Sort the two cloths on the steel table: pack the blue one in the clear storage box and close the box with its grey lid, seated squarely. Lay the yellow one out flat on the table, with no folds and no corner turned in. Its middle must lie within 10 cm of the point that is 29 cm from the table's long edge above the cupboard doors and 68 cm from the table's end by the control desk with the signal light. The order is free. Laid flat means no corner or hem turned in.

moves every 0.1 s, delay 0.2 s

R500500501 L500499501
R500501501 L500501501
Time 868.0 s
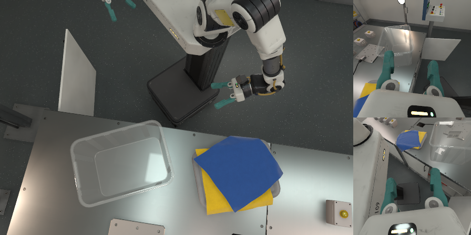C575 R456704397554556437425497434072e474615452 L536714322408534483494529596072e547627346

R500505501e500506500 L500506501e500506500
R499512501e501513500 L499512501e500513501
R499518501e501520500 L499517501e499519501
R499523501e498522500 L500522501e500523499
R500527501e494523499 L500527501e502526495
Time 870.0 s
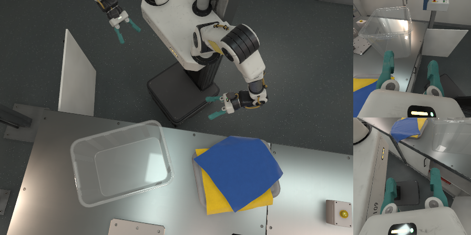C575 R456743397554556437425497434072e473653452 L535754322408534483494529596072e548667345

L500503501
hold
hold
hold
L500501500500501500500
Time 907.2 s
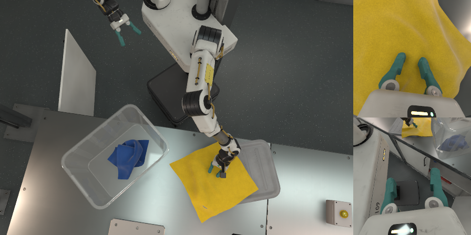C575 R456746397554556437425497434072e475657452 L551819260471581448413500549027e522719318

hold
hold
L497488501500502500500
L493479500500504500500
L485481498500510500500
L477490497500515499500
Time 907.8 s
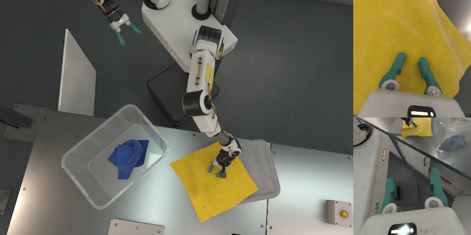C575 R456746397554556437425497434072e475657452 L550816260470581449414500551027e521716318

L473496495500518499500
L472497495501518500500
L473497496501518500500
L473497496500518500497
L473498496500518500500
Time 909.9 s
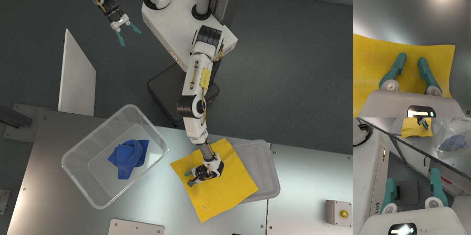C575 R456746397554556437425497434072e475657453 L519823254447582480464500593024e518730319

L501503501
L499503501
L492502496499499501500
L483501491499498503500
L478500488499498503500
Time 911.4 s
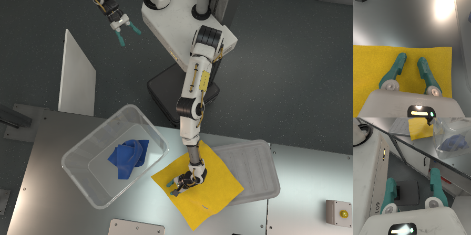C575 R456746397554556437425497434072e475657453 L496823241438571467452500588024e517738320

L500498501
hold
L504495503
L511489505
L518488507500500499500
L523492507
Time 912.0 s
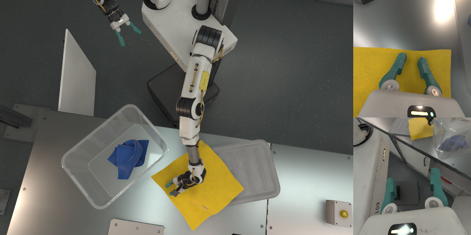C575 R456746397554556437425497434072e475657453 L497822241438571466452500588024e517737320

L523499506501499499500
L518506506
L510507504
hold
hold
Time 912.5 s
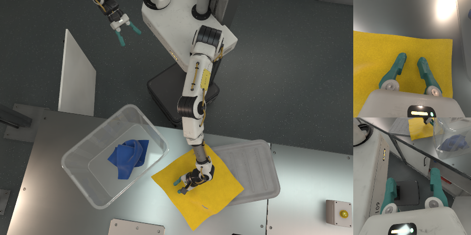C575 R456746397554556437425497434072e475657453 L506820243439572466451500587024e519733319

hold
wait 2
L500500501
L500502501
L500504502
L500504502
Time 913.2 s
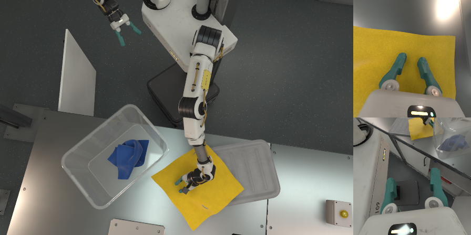C575 R456746397554556437425497434072e475657453 L507822244439572466451500587024e520735319

L500503501
L499503501
L494503499499499501500
L488502496499497501500
L483501494499497501500
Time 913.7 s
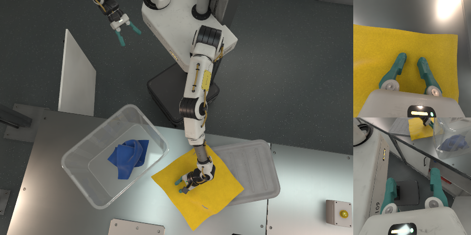C575 R456746397554556437425497434072e475657452 L507824244439572466451500587024e520736319

L481501493499497502500
L482500493499497502500
L483500493499496502500
L483500493499496502500
L483500493499496502500
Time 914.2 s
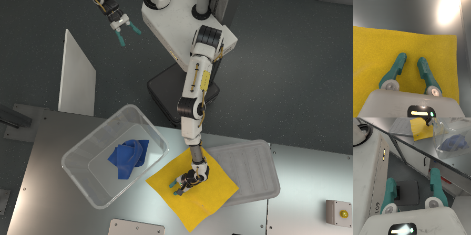C575 R456746397554556437425497434072e475657452 L499823240439569461446500584024e518738320

L483500493499497502500
L483499493499497501500
L484499492499496501500
L485499493498496502500
L491499496
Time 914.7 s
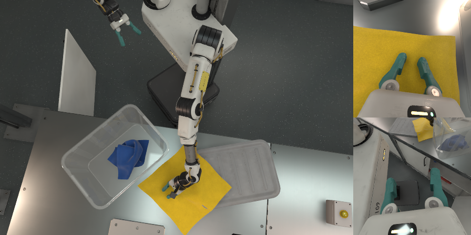C575 R456746397554556437425497434072e475657452 L491823236440567456441500581024e516741321

hold
L499499501
hold
hold
L497500501
L493500500499501501500
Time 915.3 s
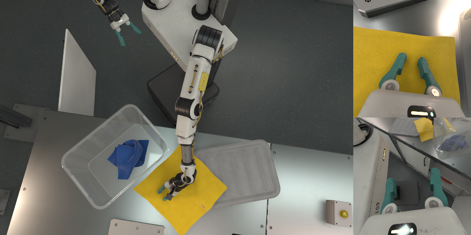C575 R456746397554556437425497434072e475657453 L487823234440565454439500579024e516742321

L490500499499501502500
L488500498499501502500
L491500499499501501500
L495500500499501501500
hold
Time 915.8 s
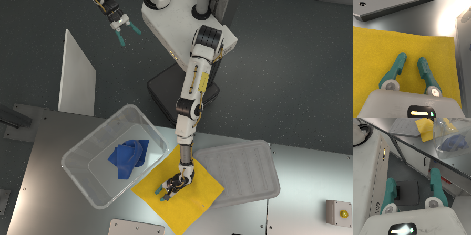C575 R456746397554556437425497434072e475657452 L483823233438563454440500580024e517746322

hold
hold
L506484500500499500500
L513471500501496500510
L524469501501490499500
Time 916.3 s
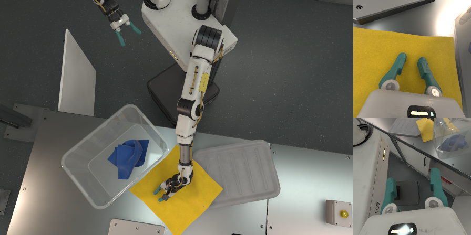C575 R456746397554556437425497434072e475657452 L482823233437563454441500580024e518747322

L533477504502484499518
L538484506503481498500
L539488506503480498509
L539489506503480498500
L540489506503480498508
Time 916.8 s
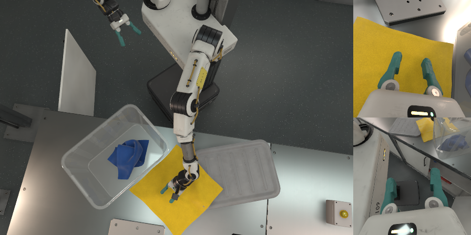C575 R456746397554556437425497434072e475657453 L497812234451565442423499564047e511724321

L540489506503480498500
L539490506503479498506
L540491508503479499500
L540492509503479499505
L540493510502479499500
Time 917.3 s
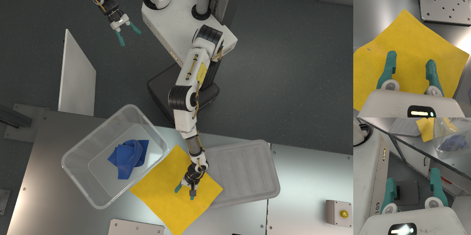C575 R456746397554556437425497434072e475657453 L515807236473569433407499537064e510715322

L539493511502479499500
L539495513502480499500
L539495514502480500503
L539497515502479500500
L539498516502479500500
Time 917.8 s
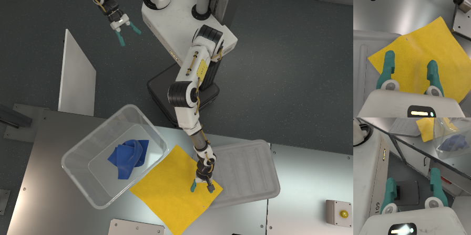C575 R456746397554556437425497434072e475657453 L535805240498572431400499501069e510710323

L539498516502479500500
L538498517501480500500
L537499518501480500500
L537499518502480500500
L537499518502479500500
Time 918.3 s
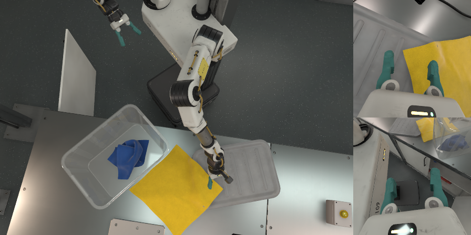C575 R456746397554556437425497434072e475657452 L557804249524574438407499462072e512708323

L536500518501479500500
L533500519501480500500
L532500519501480501500
L531500520501480501500
L530501520501480501500
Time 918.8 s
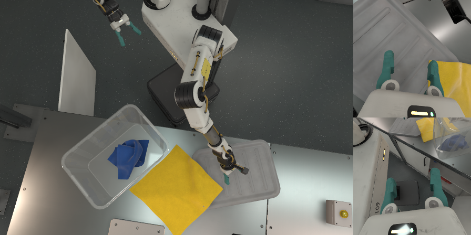C575 R456746397554556437425497434072e475657452 L575805257544576452427499432072e517707321

L528501521501479501500
L526502521501480501500
L525502522501480500500
L524503521501480500500
L524505522501479501500e511510496
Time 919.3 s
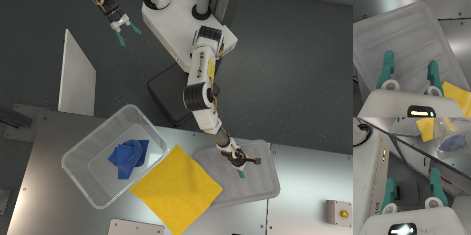C575 R456746397554556437425497434072e475657452 L589806266555578470453499412072e523708320

L523509520500481501500e511513496
L517519516500486501500e511520495
L509526509500492500500e509523496
L503523504e505521497
L501514502500499500500e502513499
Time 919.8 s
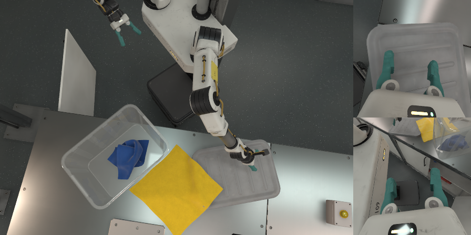C575 R456746397554556437425497434072e474657452 L601813276561579491485500401072e530716317

L500505502
hold
L499499501
hold
hold
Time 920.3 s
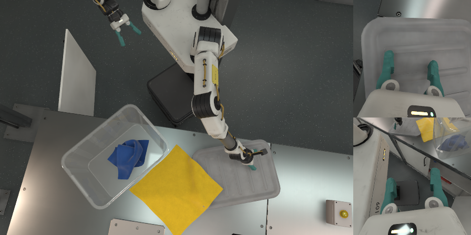C575 R456746397554556437425497434072e475657453 L602818277561579492487500401072e530720317

L500501501
L500503501
L500505501
L500507501
L500507501
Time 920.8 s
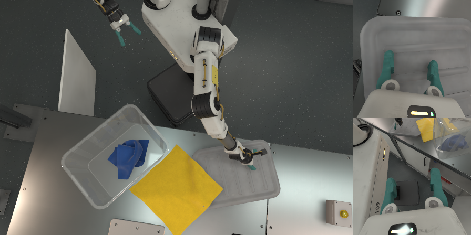C575 R456746397554556437425497434072e475657452 L602819277561579492487500401072e530721317

L500508501
L505507498500504500500
L513506492500510499500
L521505486499516499500
L525505485499518498500
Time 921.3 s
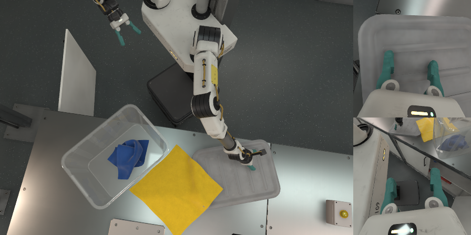C575 R456746398554556437425497434072e475657452 L602820276561578491486500401072e531722316

R502499499 L526505486499519498500
L526504487499520498500
L526504489499520498500
L526504491498520498500
L525504494498520498500
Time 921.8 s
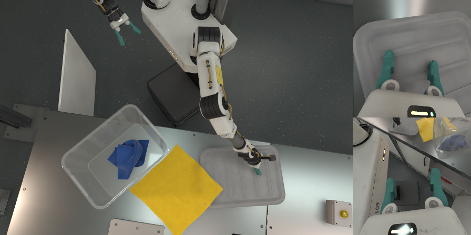C575 R456746398554556437425497434072e475657452 L613820269559576472457500410072e540724316

L526504495498521498500
L526503497498520498500
L527503498498520498500
L526503501498520499500
L526503504498520499500
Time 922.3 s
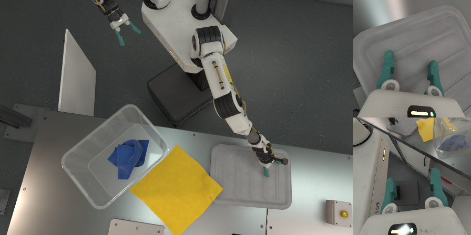C575 R456746397554556437425497434072e475657452 L626820265547573450427500431072e556727320

L526503505498520499500
L526503507498520499500
L526504509498519499500
L525504510498518499500
L518504509498514500500
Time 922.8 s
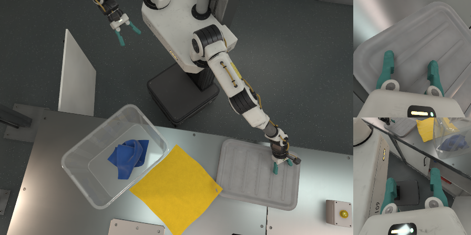C575 R456746397554556437425497434072e475657452 L639820266529570434408500460072e572735328

hold
L503505503500502500500
hold
L500504502
hold
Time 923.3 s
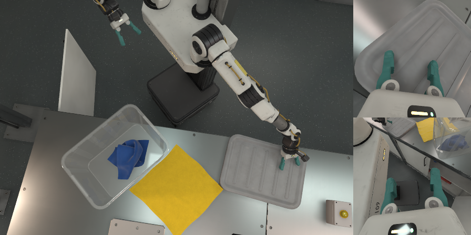C575 R456746397554556437425497434072e475657452 L645820268519568429403500475072e578740334

hold
L494489500
L486479499501498501500
L469477494502494501500
L453486493503491502500
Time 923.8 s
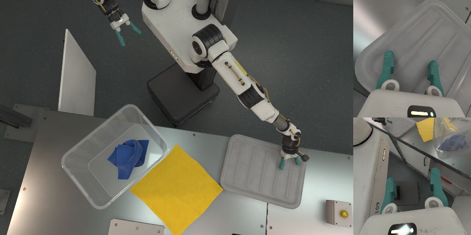C575 R456746397554556437425497434072e475657452 L644819269519568429403500475072e577738333

L444492491504489502500
L442495492504489502500
L442496491504488502500
L444497492504488502500
L443496491505488502500
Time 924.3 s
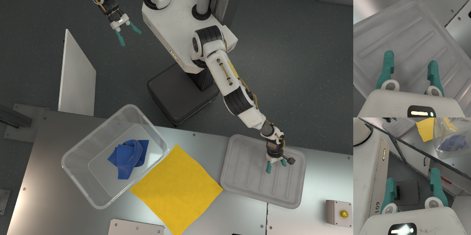C575 R456746397554556437425497434072e475657452 L619812265528572437409499458072e552717319

L442496492505488502500
L443497492504488502500
L447500493504489502500
L461510495503492502500
L476520497502495501500
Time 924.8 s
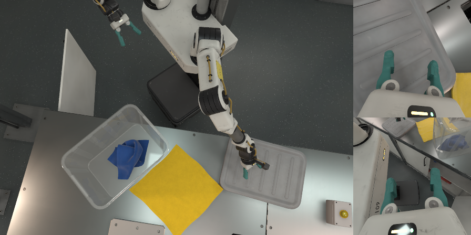C575 R456746397554556437425497434072e475657453 L591810260538577449420499440072e529710318

L490520499
L496513501
L499505502
hold
hold
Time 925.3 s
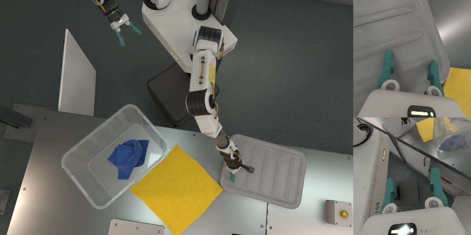C575 R456746397554556437425497434072e475657452 L582818259540579454424500435072e524717318

hold
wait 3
L501499502
hold
hold
hold
